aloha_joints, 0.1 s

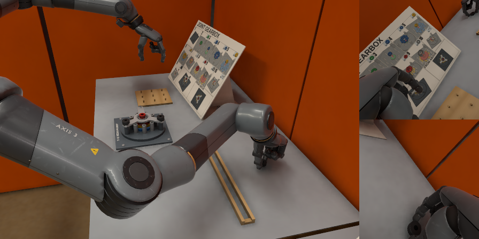R joints 39 40 -37 72 43 -52 19, 720 -271 17, 0 0 -100, 98 18 0, 12, tips 17 26 124, 25 65 125, 6 44 75, -13 40 67. L joints 69 79 -73 91 103 -43 -12, 660 320 164, 0 0 -100, -82 58 0, 45, tips 16 -4 124, 27 -88 125, 6 -44 75, -13 -41 67. Torso joints 642. Base. Camera 170 -708 559, 44 73 -52, 86 -51 0
[1.201, 1.377, -1.278, 1.596, 1.790, -0.758, -0.208, 0.47, 0.016, -0.004, 0.124, 0.027, -0.088, 0.125, 0.006, -0.044, 0.075, -0.013, -0.041, 0.067, 0.688, 0.698, -0.652, 1.254, 0.755, -0.910, 0.325, 0.12, 0.017, 0.026, 0.124, 0.025, 0.065, 0.125, 0.006, 0.044, 0.075, -0.013, 0.040, 0.067, 0.642, 0.000, 0.000, 0.000]

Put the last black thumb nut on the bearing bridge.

[1.201, 1.376, -1.278, 1.596, 1.790, -0.758, -0.207, 0.47, 0.016, -0.004, 0.124, 0.028, -0.088, 0.125, 0.006, -0.044, 0.075, -0.013, -0.041, 0.067, 0.688, 0.698, -0.652, 1.254, 0.755, -0.910, 0.324, 0.08, 0.017, 0.028, 0.124, 0.025, 0.063, 0.125, 0.006, 0.044, 0.075, -0.013, 0.040, 0.068, 0.642, 0.000, 0.000, 0.000]
